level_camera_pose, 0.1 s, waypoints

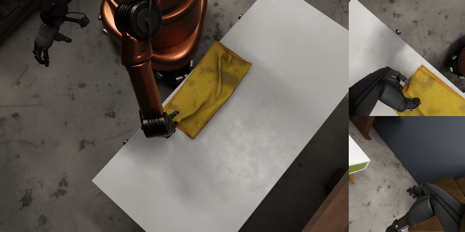R -384 964 477, 0 100 0, -66 0 -75, 81, tips 13 -10 103, 18 89 104, 3 90 105, -11 90 102. L -43 1186 326, 48 61 62, 38 -79 48, 26, tips 12 -13 104, 12 -66 105, 6 -37 62, -8 -34 55. Camera 1678, -3 96 27, 100 3 0
R404741369500600500434500425081t500500500i500500500m500500500r500500500 L489797332548561562538421548026t500500500i500500500m500500500r500500500

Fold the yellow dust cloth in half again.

L492798332549561562537421548026r500499500
